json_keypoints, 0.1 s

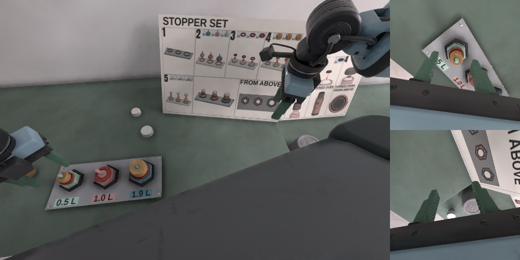R 377 -349 119, 0 0 -100, 78 -63 0, 60. L 409 269 84, 0 0 -100, 45 -89 0, 58. Base. Camera 175 -24 458, 51 -18 -84, -34 -94 0
{"right": {"points": [376.8, -349.7, 238.9, 345.6, -324.1, 119.0, 407.8, -374.3, 118.7]}, "left": {"points": [408.5, 269.6, 204.2, 426.3, 234.8, 84.2, 391.0, 304.1, 84.1]}, "base": [0.0, 0.0, 0.000]}

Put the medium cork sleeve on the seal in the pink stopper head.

{"right": {"points": [376.7, -349.7, 239.0, 345.5, -324.1, 119.1, 407.7, -374.3, 118.9]}, "left": {"points": [427.3, 301.1, 216.2, 440.4, 264.3, 96.2, 414.5, 337.5, 96.1]}}
